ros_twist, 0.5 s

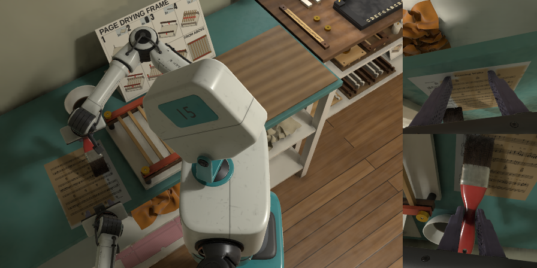R 502 -284 138, 24 -38 -89, 85 52 1, 23. L 443 -75 18, 35 -55 -76, 85 53 0, 66. Base. Camera 59 545 1438, 4 -55 -84, -100 -4 -2

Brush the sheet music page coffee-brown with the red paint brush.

right_twist: {linear: {x: -0.123, y: 0.132, z: -0.044}, angular: {x: 0.14, y: 0.08, z: 0.01}}
right_gripper: {position: 0.010}
left_twist: {linear: {x: 0.000, y: 0.000, z: 0.000}, angular: {x: 0.00, y: 0.00, z: 0.00}}
left_gripper: {position: 0.066}
cmd_vel: {linear: {x: 0.000, y: 0.000}, angular: {z: 0.000}}
